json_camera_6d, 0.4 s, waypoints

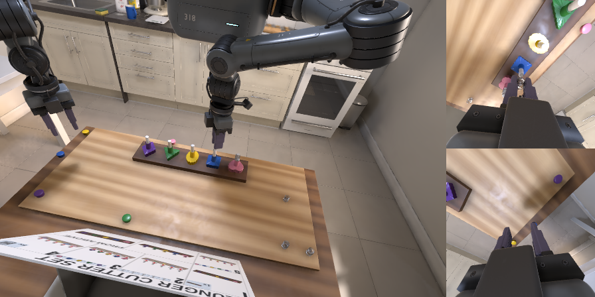R -475 -63 638, -12 72 69, -75 39 -53, 42. L -19 -20 704, -11 72 69, -27 -69 68, 16. Base. Camera 604, 11 -72 -69
{"right": {"position": [-0.475, -0.063, 0.638], "rotation": [0.649, 0.577, -0.495, -0.751, 0.388, -0.534], "gripper": 0.042}, "left": {"position": [-0.019, -0.020, 0.704], "rotation": [-0.956, 0.112, -0.270, -0.271, -0.686, 0.675], "gripper": 0.016}, "base": [0.000, 0.000, 0.000]}

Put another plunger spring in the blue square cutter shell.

{"right": {"position": [-0.474, -0.063, 0.639], "rotation": [0.649, 0.577, -0.496, -0.752, 0.386, -0.534], "gripper": 0.042}, "left": {"position": [-0.024, -0.016, 0.706], "rotation": [-0.956, 0.109, -0.272, -0.271, -0.685, 0.677], "gripper": 0.008}, "base": [0.000, 0.000, 0.000]}
